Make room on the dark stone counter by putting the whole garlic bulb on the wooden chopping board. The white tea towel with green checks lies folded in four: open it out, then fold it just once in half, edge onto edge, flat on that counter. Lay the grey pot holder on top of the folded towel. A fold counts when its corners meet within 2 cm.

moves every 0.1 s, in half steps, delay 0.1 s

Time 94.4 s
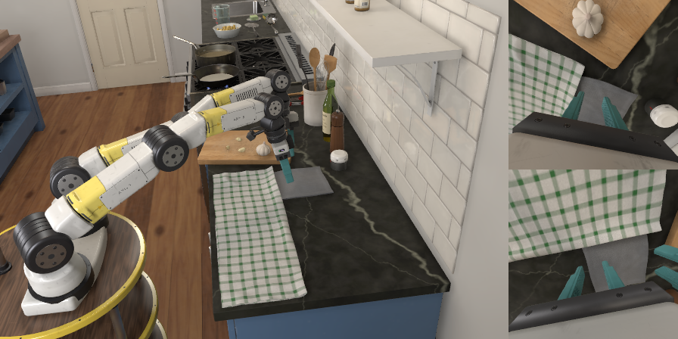C531 R516721593520598503486500599041e430658540 L514721628504598480597501526041e434676606

hold
hold
R495500494
hold
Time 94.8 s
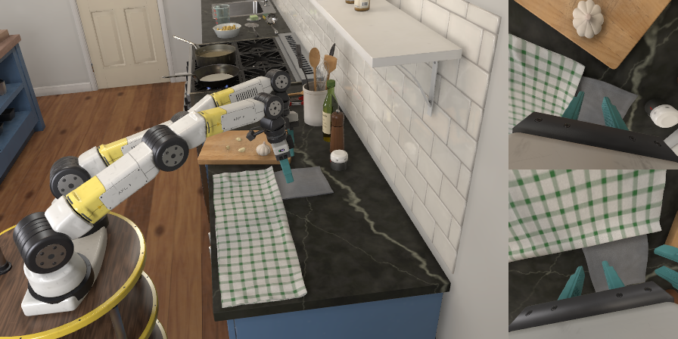C531 R516721593520598503485500599041e430658540 L514721628504598479597501526041e433675606

R495498494
hold
R495498496
hold
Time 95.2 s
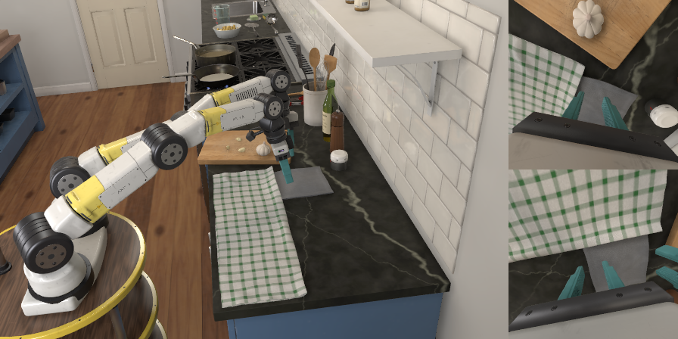C531 R516721593520598503486500599041e430657539 L514721628504598479597501526041e433675606

R495500496
R494508498 L495508496498496499500e486458509
R493518502 L492520494498492499500
R491522506501500498500 L485522494501488498500
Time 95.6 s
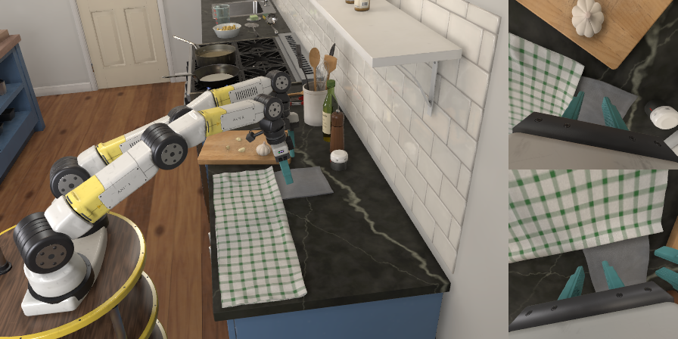C531 R516723593520598503486500599041e430657540 L515722628505598479596501528041e432671607

R491526506 L490524493500488497500
R491532506 L492534494500484497500
R491540508 L494542495500482497500
R492524504 L494524495500488497500
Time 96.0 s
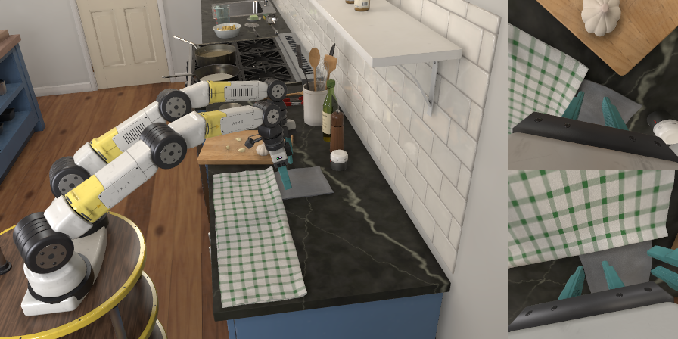C531 R514731596520598503486500599041e429657541 L513731627509597479592500540041e424655610

R496506499
L497498498
hold
L497498498
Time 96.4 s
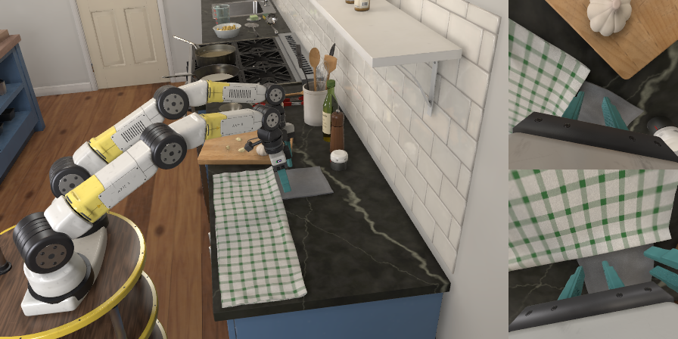C531 R514732596521598503486500599041e429657541 L513732627510597479591500541041e424654610

hold
R497506498 L498504499
R497520498 L501516498
R497526498 L501526498
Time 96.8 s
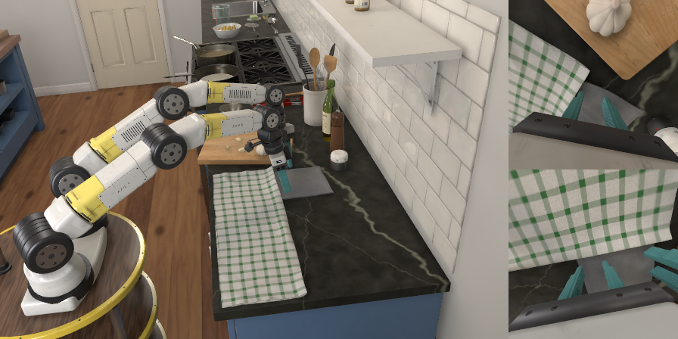C531 R514733596521598503485500599041e429657541 L513733627510597479591500541041e424654610

R498524496 L498524499
R498516496500500500491 L497516498500500500491
R495506496 L496506499
R495502496500500500490 L496500499500500500490
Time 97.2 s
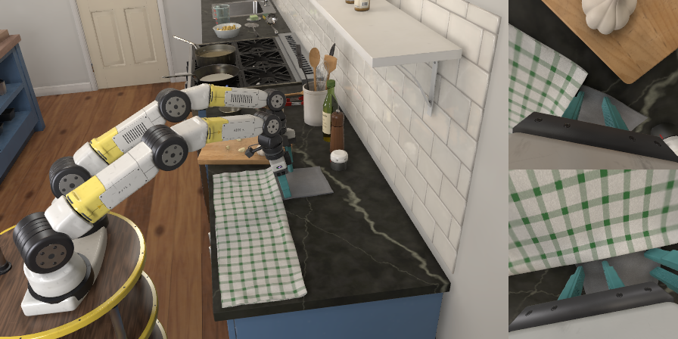C531 R514738596521598503486500599041e430658541 L513738628510597479591500541041e425657610

R497502498 L497500498
L497500498502500501490
R498502496498500499490 L497500498502500501490
R498502496498500499490 L497500498500500500490
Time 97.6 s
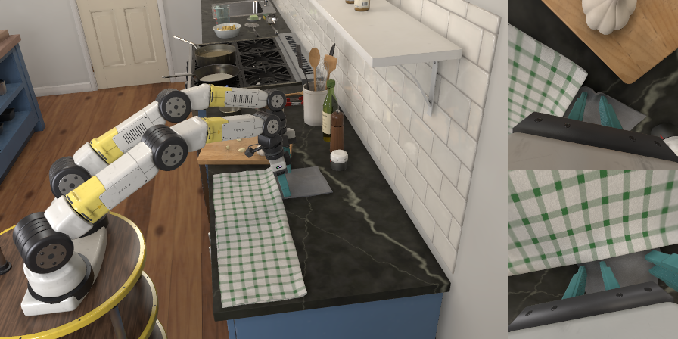C531 R514738596521598503485500599022e429658541 L513738627509597479591500541022e425657610

R498502496500500500490 L497500498500500500490
R498502496500502500490 L497500498501500498491
R496502495500502500494 L497500500501500498494
R496502495500500500494 L497500500500500500495
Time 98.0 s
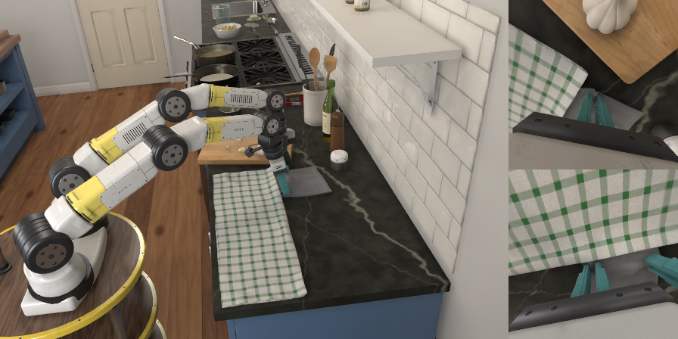C531 R514738596521598503486500599006e429659541 L513738627510597479591500541006e425656610

hold
R499502494 L497500498
hold
R498502493500500500490 L497500500500500500490
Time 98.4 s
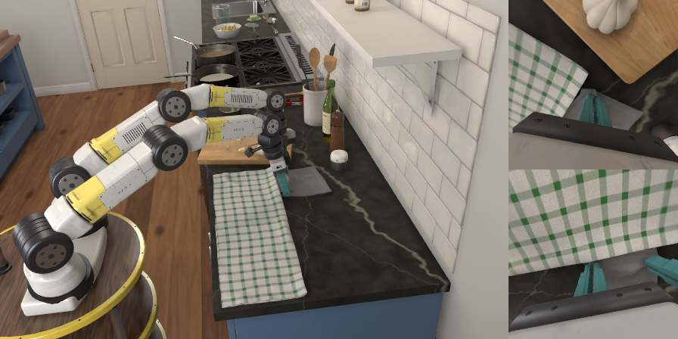C531 R514738596521598503486500599006e430659541 L513738627510597479591500541005e425657610

hold
R498502493
L497500500503500500500
R504498495498500496500 L504496501502500497500
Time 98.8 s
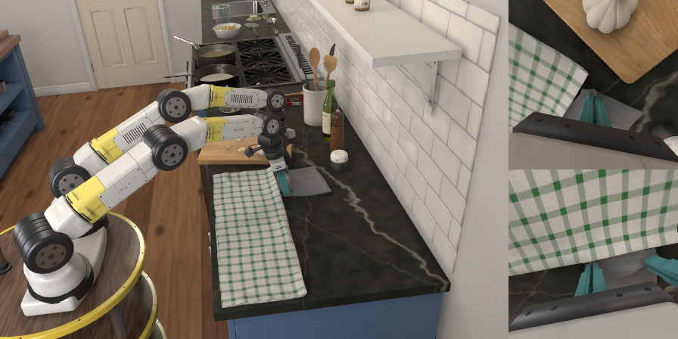C531 R514738597521598504486499599004e429658541 L513738627509597479591500541004e425657610

R516490499499500492500 L518488499503500490500
R519476502500500490500 L524476498502500487500
R514460498502500491500 L521458496503500490500
R504442495 L513440490502500491500
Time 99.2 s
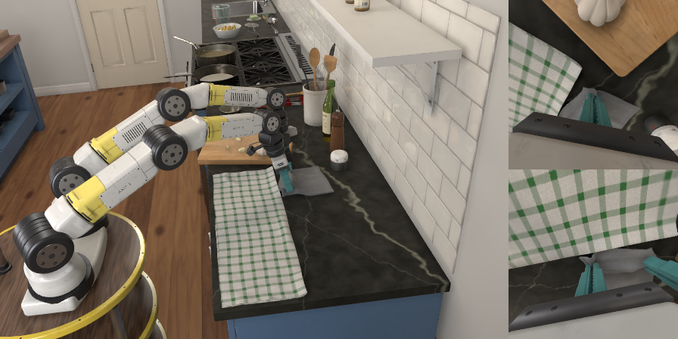C531 R518733597527596504486500599004e429658542 L518733627516597480591493541004e424655610

R494426488 L504424485
R484414481 L493414480500502497500
R476408475500502503500 L486408472498504496500
R473406470499502504500 L481404468498506493500
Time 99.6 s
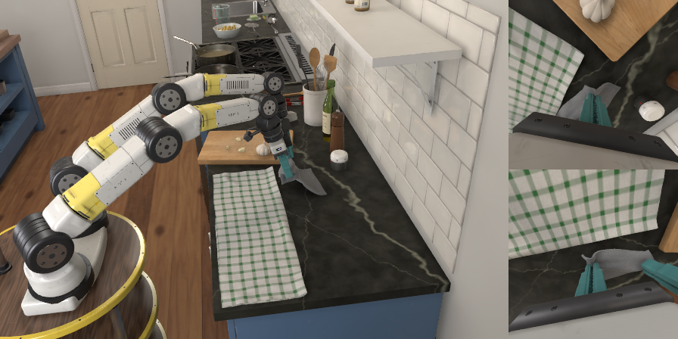C531 R515715594527596504486500599004e426649539 L518715623519596479591490540004e421647607

R472404467498502506500 L481406466498506493500
R473412460498502506500 L482412457496506495500
R477428448498502509500 L484426448497506498500
R481446431499500512500 L486444432499504502500
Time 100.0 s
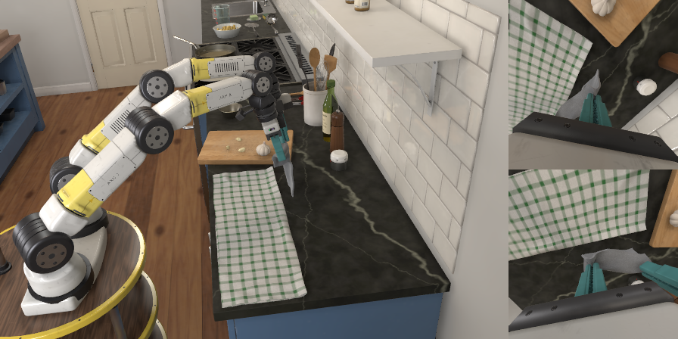C531 R510696586522597503488500599004e423640533 L514696614522595476592488536004e414636604

R488464416498500516500 L491464416498502506500
R486484412498500519500 L487484413499500512500
R479504422498500519500 L479502424498500513500
R466524442496500515500 L465524444498500513500
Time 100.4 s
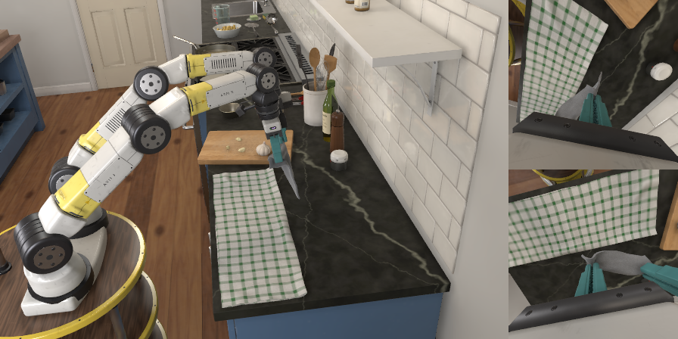C531 R507692568510600502487499599004e424635523 L511692597515596475593495536004e414631597

R452542467498500509500 L451544468498500516500
R443556482498500506500 L442554484498500516500
R441560488499500504500 L441560488498500516500
R440562490499502504500 L442562491497500518500
